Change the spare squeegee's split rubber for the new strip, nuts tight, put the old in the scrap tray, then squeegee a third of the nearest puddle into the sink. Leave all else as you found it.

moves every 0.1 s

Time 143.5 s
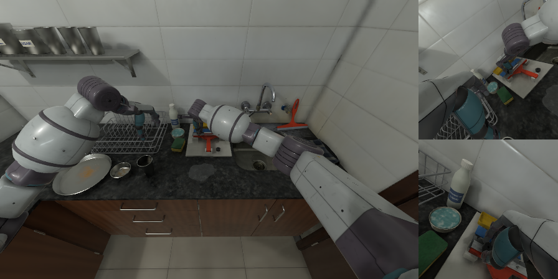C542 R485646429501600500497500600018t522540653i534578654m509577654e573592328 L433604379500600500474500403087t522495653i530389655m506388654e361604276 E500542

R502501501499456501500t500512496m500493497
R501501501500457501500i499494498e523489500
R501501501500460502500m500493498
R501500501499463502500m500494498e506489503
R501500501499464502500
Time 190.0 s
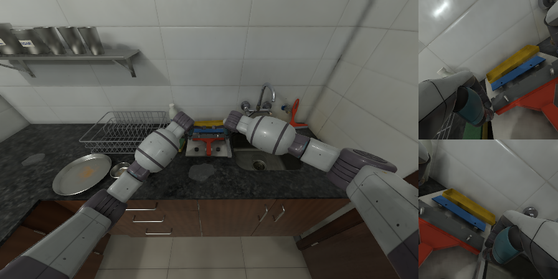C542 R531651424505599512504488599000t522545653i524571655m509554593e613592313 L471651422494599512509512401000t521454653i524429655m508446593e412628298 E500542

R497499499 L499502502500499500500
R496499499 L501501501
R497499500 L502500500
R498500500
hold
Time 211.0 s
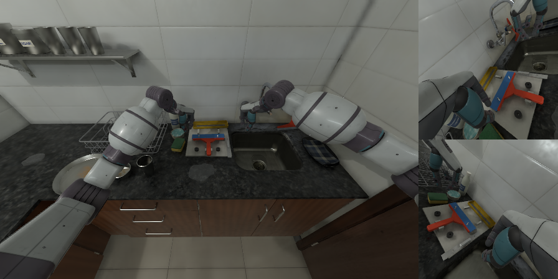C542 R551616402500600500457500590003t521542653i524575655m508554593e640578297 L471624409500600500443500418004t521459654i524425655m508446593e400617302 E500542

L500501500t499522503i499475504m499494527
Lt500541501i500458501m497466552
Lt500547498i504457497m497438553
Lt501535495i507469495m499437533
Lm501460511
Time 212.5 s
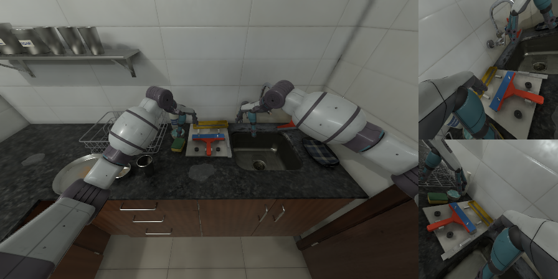C542 R551616402500600500457500590116t521488652i533629654m508619656e640578296 L471624409500600500443500418120t522514652i530370653m506370655e400617302 E500542

hold
hold
Rt500506502i500497501m500497500 L504503499502505501500t500497501i500502501m500502500
Rt500510501i500494500m500492500 L510507498503510502500t500493502i500501500m499500500
Rt500513501i500491500m500489500 L516510496505514502500
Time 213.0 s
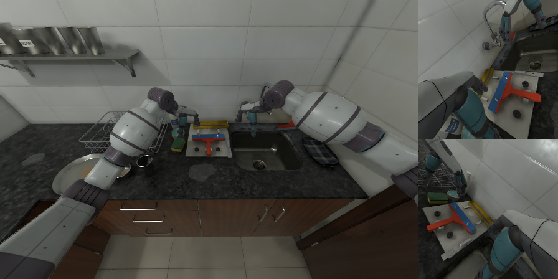C542 R551616402500600500457500590108t521494654i533623655m509623654e640578297 L474626408498600502436501423119t522510653i530372654m506371655e400617302 E500542

Rt500512500i500491499m500489500 L519511496505516502500t500494501i500504501m500502500
Rt500510500i500491500m500489501 L520512495505518503500t500495500i500507501m500506500
Rt500510500i500490500m500489500 L520512495506518503500t500495500i500509501m500509500
Rt500511500i500489500m500489500 L520513495506518503500t499493500i500510500m500511500
Rt500511500i500489500m500489500 L521514496505518502500t499491500i500510500m500511500
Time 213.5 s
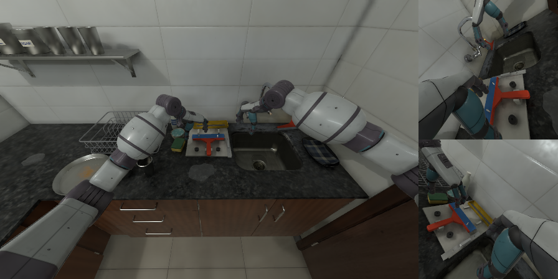C542 R551616402500600500457500590075t521511653i533607655m509606654e640578297 L484632406495599514415503447098t521501654i530383655m506381655e402619302 E500542

Rt500510500i500489500m500489500 L521512497505518502500t500489500i500510500m500511500
Rt500509500i500489500m500489500 L522512497505518503500t500490500i500510500m500511500
Rt500508500i500495500m500495500 L521512496506518503500t500490500i500511500m500511500
Rt500502500i500495500m500496500 L520512496506518503500t500490500i500510500m500511500
Rt500502500m500498500 L520513496505518502500t500491500i500510500m500511500
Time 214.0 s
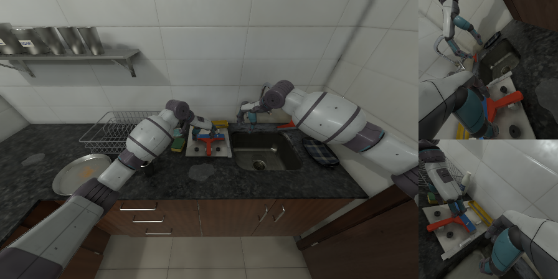C542 R551616402500600500457500590053t521521653i533595655m509595655e640578297 L494638405496597525403502477066t521485654i530400655m506398655e406619304 E500542

Rt500499500i500499500 L519512497505518502500t500491500i500504500m500510500
Ri500499500 L516510497504515502500t500492500i500505500m500505500
L512507498503511502500t500498500i500505500m500505500
Rt500501500m500499500 L506504498502506501500t500497500
Rm500499500 L502501499t500501500i500501500m500502500
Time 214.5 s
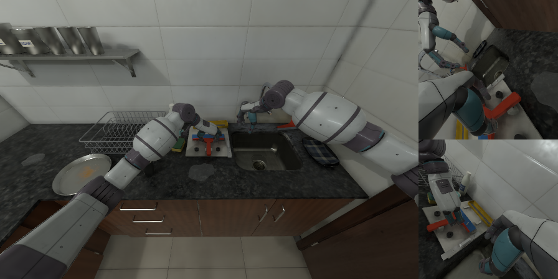C542 R551616402500600500457500590052t521521653i533594655m509593655e640578296 L501642404499595531400500497051t521478654i530407655m506407655e409619305 E500542

Lt500499500i500501500m500501500
Rt500502500m500501500 Li500501500
Rt500501500m500501500 L500501500t500498500
L501506500
L500513501
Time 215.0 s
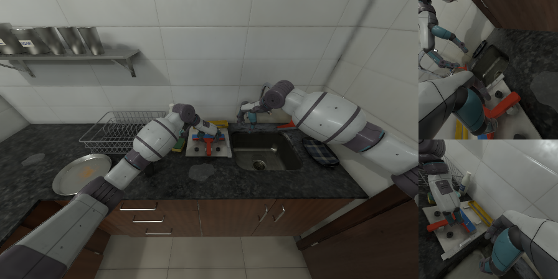C542 R551616402500600500457500590050t521523653i533594655m509593655e640578297 L501643404499595531400500497048t521476654i530408655m506408655e410619305 E500542

L500520501
L499522501
L500518499
L500510499
L501505499500500500500
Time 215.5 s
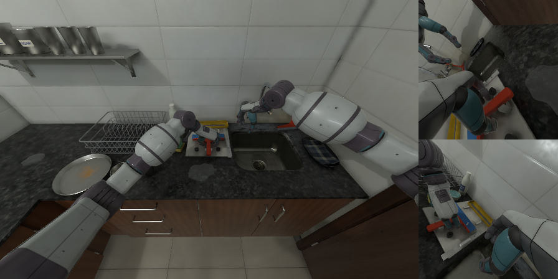C542 R551616402500600500457500590050t521523653i533594655m509593655e640578296 L501652404499595531400500497048t521476654i530408655m506408655e410622303 E500542

L500504500
hold
L500501500
Lt500498500i500503500m500502500
Lt500494500i500506500m500506500
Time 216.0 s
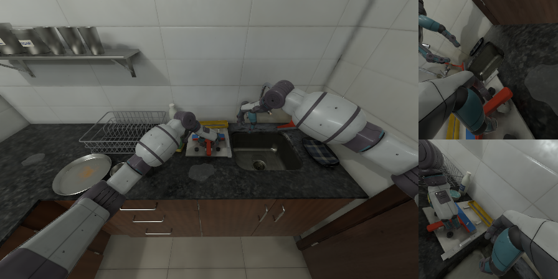C542 R551616402500600500457500590050t521523653i533594655m509593655e640578296 L501652404499595531400500497046t521475654i530410655m506409655e410622303 E500542

Li500506500
Lt500494500i500506500m500506500
Lt500495500i500506500m500506500
Lt500495500i500506500m500506500
Lt500495500i500507500m500506500
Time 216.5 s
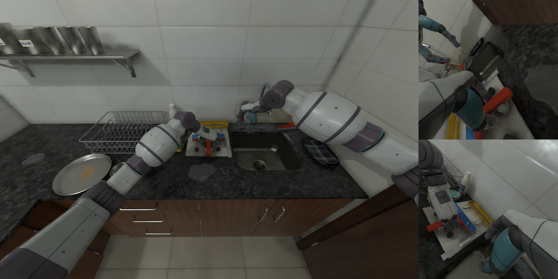C542 R551616402500600500457500590050t521523653i533594655m509593655e640578296 L501652404499595531400500497028t522467654i529419655m506419655e410622303 E500542

Lt500495500i500507500m500506500
Lt500494500i500507500m500506500
Lt500498499i500502499m500501499
Lt501482495i500511496m500505498
Lt503466487i500521491m500509495
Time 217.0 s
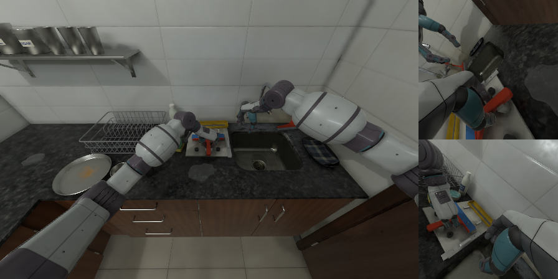C542 R551616402500600500457500590050t521523653i533594655m509593655e640578296 L501652404499595531400500497021t521464653i530424655m506423655e410622303 E500542

Lt505456480i499529487m501514493
Lt505457481
Li501529487m501514494
Lt508458481i505529488
Lm500512495
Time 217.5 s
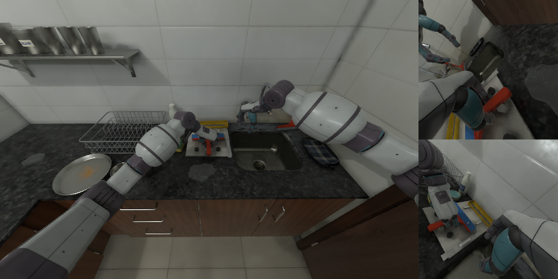C542 R551616402500600500457500590050t521523653i533594655m509593655e640578296 L501653404499595531400500497018t520462653i530424655m507424654e410622303 E500542

Lt507460483i503528488m500512495
Lt505466487i497523491m499510496
Lt505464486i495524490
L500499500t507460483i495527489m500512495
L500498499i498528488
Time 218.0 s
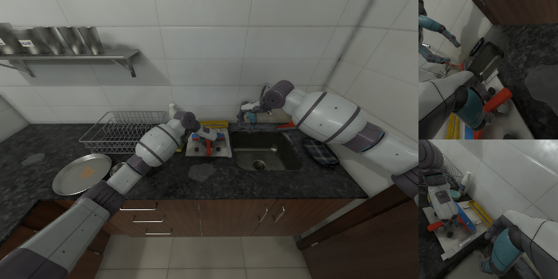C542 R551616402500600500457500590050t521523653i533594655m509593655e640578296 L501652404499595531400500497018t520462653i531424655m506424654e411622303 E500542

L500496499t508462484i499526489m501511495
L500496500t507469488i498522491m500509496
L500495506499500500500t507469489
L500495512497501500500
R500500500 L501495517496502500500t507467487i499524491
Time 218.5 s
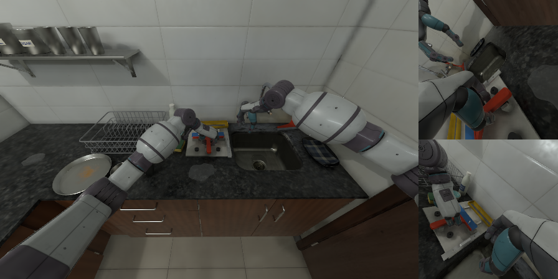C542 R551616402500600500457500590050t521523653i533594655m509593655e640578297 L501650407500596528400500498019t520462653i530424655m506424654e412620305 E500542

L501497518496502500500t508463485i499526490m501511496
L501498512t508459482i499529488m501512495
Lt509457481i499530487m501513495
L499499500
Lm500510495
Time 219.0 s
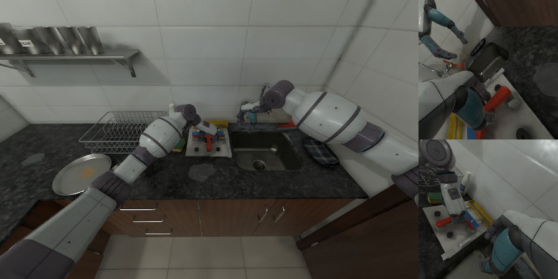C542 R551616402500600500457500590050t521523653i533594655m509593655e640578297 L501650411500597525400500499018t523462653i532424655m507425654e416617309 E500542

hold
hold
L499500502504503498500
L498500503507505496500
L497500502506504497500
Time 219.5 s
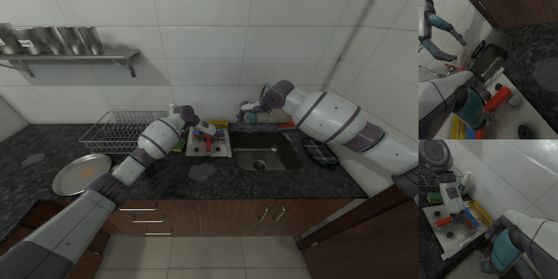C542 R551616402500600500457500590050t521523653i533594655m509593655e640578296 L501650412504595531400503504018t523462653i533424655m506424654e415618308 E500542

hold
hold
hold
hold
Li496531486m500512495
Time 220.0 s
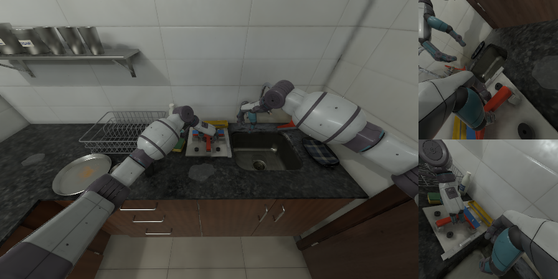C542 R551616402500600500457500590050t521523653i533594655m509593655e640578296 L500650412505595531400504504018t523462653i533424655m506424654e414619307 E500542

L500500499500501500500
L500500499499501499500
L501501500498501499500
L501503500
L500504500
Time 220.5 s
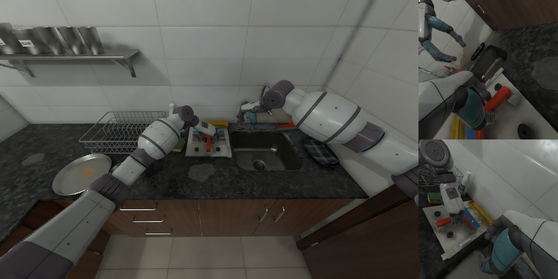C542 R551616402500600500457500590050t521523653i533594655m509593655e640578296 L501651412506595530400505506018t523462653i532424655m506424654e415618308 E500542

L499506499
L499505500500500500500
L500505500
hold
L500501500
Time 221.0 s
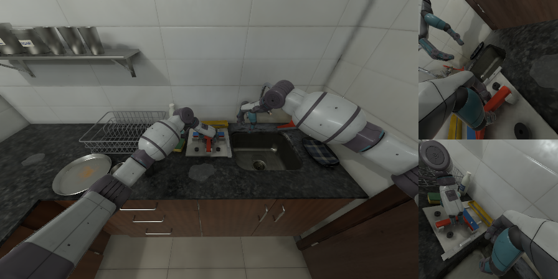C542 R551616402500600500457500590050t521523653i533594655m509593655e640578296 L501653412506595529400505506018t523462653i532424655m506424654e415619307 E500542

hold
hold
Rt500504500i501496500m500496500 L500500500t503477493i497517494m500506497
Rt500505500i501495500m500495500 Lt501500500i500501500m500501500
Rt500505500i500495500m500495500 Lt500501500i501500500m500499500
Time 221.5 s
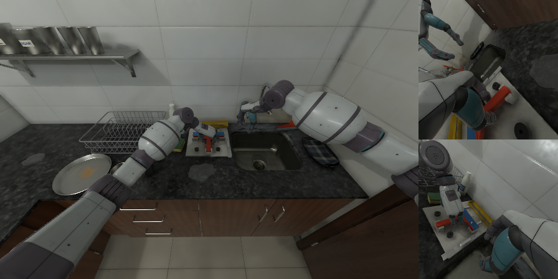C542 R551616402500600500457500590043t521526653i534590655m509589655e640578297 L501653412506595529400505506021t523464654i532423656m506424654e415619307 E500542

Rt500505500i500495500m500495500 Li501499500
Rt500501500i500499500m500499500 Lt500500499m500499500
Rt500501500i500499500m500499500 Li500499500m500498500
Rt500502500i500499500m500499500 Lt500504500i500495500m500494500
Rt500501500 Lt499507500i499491499m500491500
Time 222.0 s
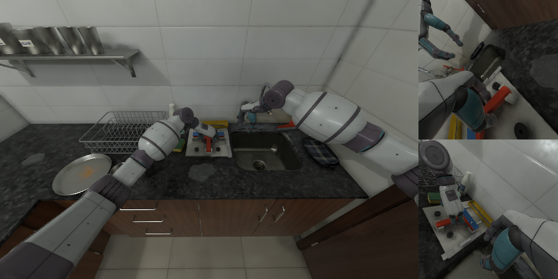C542 R551616402500600500457500590037t522529654i534586655m509586655e640578296 L501653412506595529400505506027t523466653i532419655m506420654e415619307 E500542

Rt500502500 Lt499510500i498489499m500490500
Lt499509500i498490499m500490500
Lt500505500i499495500
Lt500502500
hold
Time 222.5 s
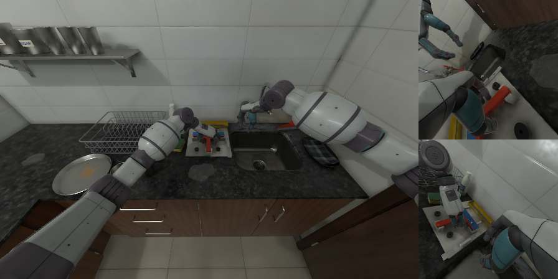C542 R551616402500600500457500590035t522530654i534586655m509586655e640578296 L501653412506595529400505506048t522476653i530408655m506408654e415619307 E500542

hold
hold
hold
L500498500
L499494500
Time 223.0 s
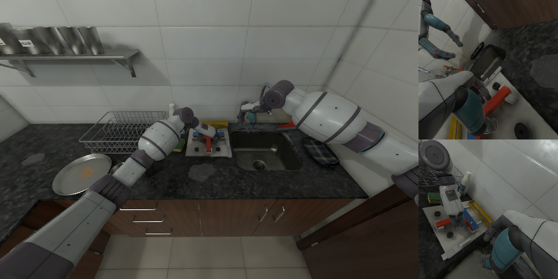C542 R551616402500600500457500590035t522530654i534586655m509586655e640578296 L501653412506595529400505506048t522476653i530408655m506408654e415619307 E500542

L499484500
L499473500
L497463498499499500500i499499500
L492460495498496499500e487486505
R498503501500497500500 L485463491498492499500t500503500i500497500m500498500
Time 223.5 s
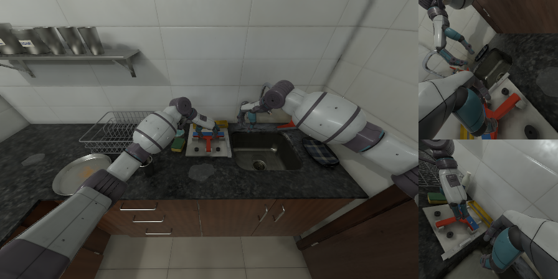C542 R550616402500600500457500590035t522530654i534586655m509586655e640578296 L498637411506596529400505502049t522476653i529408655m506408654e412615310 E500542

R495508502500492500500 L476472488497486498500
R492515503500487500500 L470482486496482498500t500503500i500497500m500497500
R490518504500484500500 L467485486495481498500t500503500i500498500m500497500
R488519505500482500500 L468484485496481498500i500498500m500497500
R488521505500481500500 L469484484496481497500t500503500i500497500m500497500
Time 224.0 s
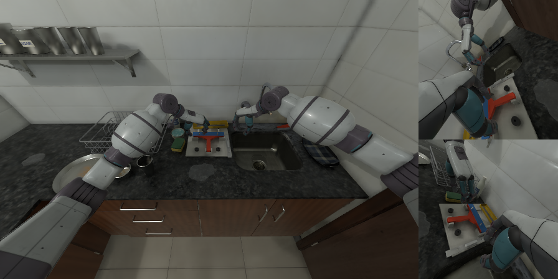C542 R546624404500600500435500576035t522530654i534586655m509586655e637581299 L483627403501597523405508470057t521480653i530404655m506403655e398615302 E500542

R489521505500480501500e488506510 L469483484496481497500
R489521504500480501500 L468483485495481498500t500504500i500496500m500496500
R489520505500481500500 L467484485495481499500t500503500i500498500m500498500
R488520506500481500500 L468486484495481498500t500504500i500496500m500496500
R488519507500481500500 L468485485496481498500t500502500i500498500m500498500
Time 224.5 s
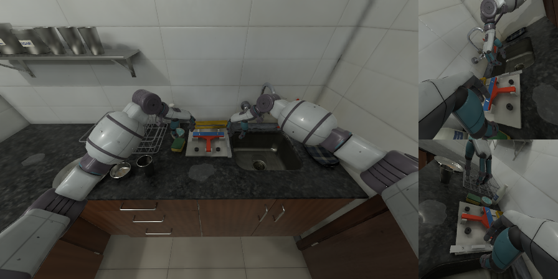C542 R540635407500600500413500549035t522530654i534586655m509586655e630585304 L466619394498599515421508439066t521485653i530399655m506399655e386616293 E500542

R488519506500481500500 L467486486496481498500t500504500i500496500m500496500
R488519506500481500500 L466485485496481498500t500502500i500498500m500498500
R488520506499481500500 L466486483495481498500t500505500i500495500m500496500
R488521506499480500500 L466486483495481499500t500502500i500498500m500498500
R488520507500480499500 L466485484495481499500t500505500i500496500m500495500
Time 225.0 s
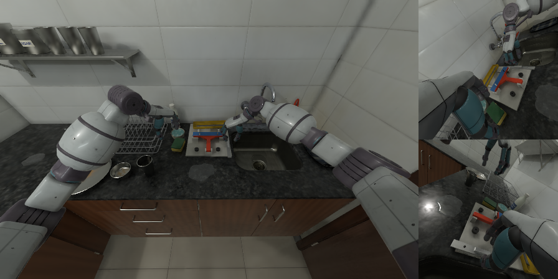C542 R534645410499600500401499516035t522530654i534586655m509586655e617590312 L449611386498600507446505416075t521489653i530395655m506395655e375614284 E500542

R490518507500483499500 L466484485496481498500t500502500i500499500m500498500
R493514505500486500500e478499513 L466484485496481498500t500505500i500495500m500495500
R496509503500491500500 L469486487496483499500t500502500i500498500m500499500
R498503502 L474487489496486499500t500504500i500496500m500496500
R499501500 L484492492497491499500
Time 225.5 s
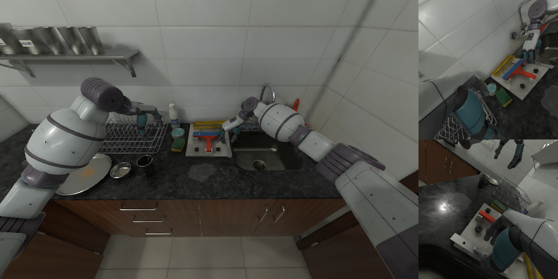C542 R531650412499600500400499499035t522530654i534586655m509586655e607591317 L434604379501600501473501404084t521494653i530390655m506390655e367611278 E500542

hold
R501500500 L499500500
hold
hold
R501504500
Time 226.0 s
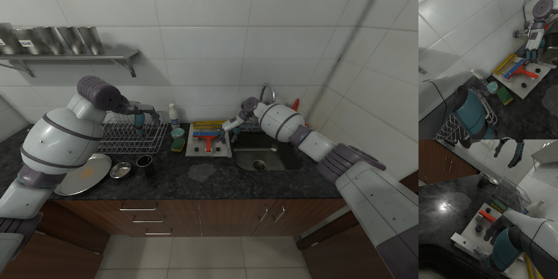C542 R531650412500600500400500499035t522530654i534586655m509586655e607591317 L433604379501600500475500403087t521495653i530389655m506388654e366610277 E500542

R502509500
R502513499500501499500
R502512500 L500500500
R502510500
R501507500
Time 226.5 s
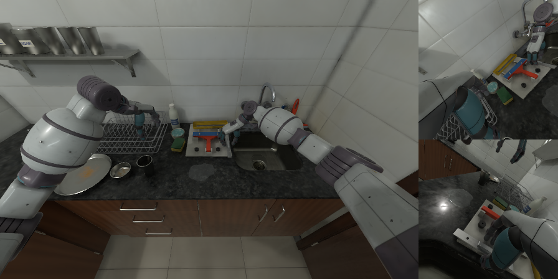C542 R532656412501600500400501500035t522530654i534586655m509586655e606593316 L433604379500600500475500403087t521495653i530389655m506388654e366610277 E500542

R500505499
R500503499
hold
hold
Rt500504500i500496500m500496500
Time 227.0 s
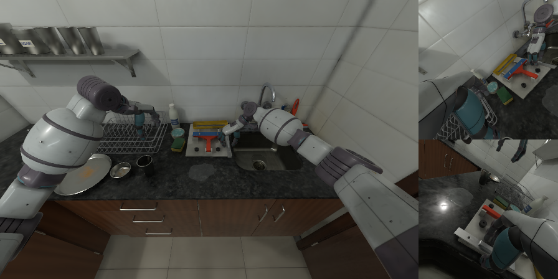C542 R532657411500600500400500500035t522531654i534586655m509586655e606594316 L433604379500600500475500403087t521495653i530389655m506388654e366610277 E500542

Rt500505500i500495500m500495500
Rt500505500i500495500m500495500
Rt500505500i500494500m500495500
Rt499505500i500495500m500495500
Rt499505500i500494500m500495500
